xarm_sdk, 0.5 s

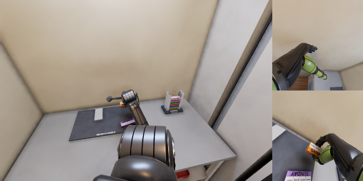R 228 -684 931, 9 -23 -97, 32 -92 25, 34, tips 15 21 124, 24 70 125, 7 70 125, -10 41 58, -21 40 52. L 434 44 1546, 43 -68 -59, -80 -59 10, 96, tips 15 12 123, 21 -106 124, 4 -106 125, -13 -107 122, -28 -104 102. Base. Head -79 33. Camera 38 -89 1448, 16 -82 -55, -98 -19 0
right.set_servo_cartesian([227.8, -684.0, 931.4, 165.8, -0.4, 19.1])
right.set_gripper_position(299)
right.move_thumb(14.9, 21.3, 124.2)
right.move_index(23.8, 69.9, 125.3)
right.move_middle(7.1, 70.3, 124.9)
right.move_ring(-9.5, 40.8, 57.7)
right.move_little(-21.3, 40.2, 52.5)
left.set_servo_cartesian([434.0, 44.1, 1545.8, 170.6, -53.3, -46.1])
left.set_gripper_position(850)
left.move_thumb(15.0, 12.0, 123.1)
left.move_index(21.1, -105.7, 124.2)
left.move_middle(4.0, -106.2, 125.3)
left.move_ring(-12.6, -106.9, 121.5)
left.move_little(-28.1, -104.4, 102.2)
base.move(0.0, 0.0, 0.0)
head.move(-79.0, 33.4)

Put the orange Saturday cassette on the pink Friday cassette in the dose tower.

right.set_servo_cartesian([143.7, -720.2, 993.8, 156.1, 2.7, 19.7])
right.set_gripper_position(170)
right.move_thumb(18.9, 58.9, 110.0)
right.move_index(21.4, 50.1, 119.2)
right.move_middle(5.2, 51.3, 117.9)
right.move_ring(-10.5, 41.8, 56.7)
right.move_little(-21.3, 41.1, 51.5)
left.set_servo_cartesian([433.1, 44.0, 1546.0, 170.6, -53.3, -46.1])
base.move(-0.1, 0.1, 0.0)
head.move(-78.9, 33.4)
